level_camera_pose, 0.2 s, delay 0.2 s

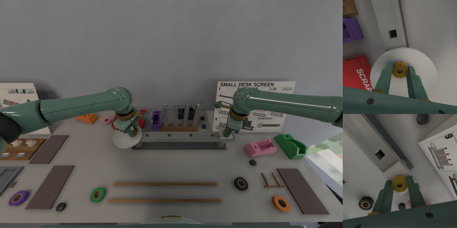R 269 466 314, 1 100 0, 43 0 90, 27. L -183 465 314, 0 100 0, -42 0 -91, 27. Base. Head 0 47. Camera 595, 0 73 68, 100 0 0
R567617328501600500543500590027 L454616328500600500458500409027 B500500500 E500500

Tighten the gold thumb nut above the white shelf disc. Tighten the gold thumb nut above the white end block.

R567616329501600499598500520000 L454616328500600500402500480000
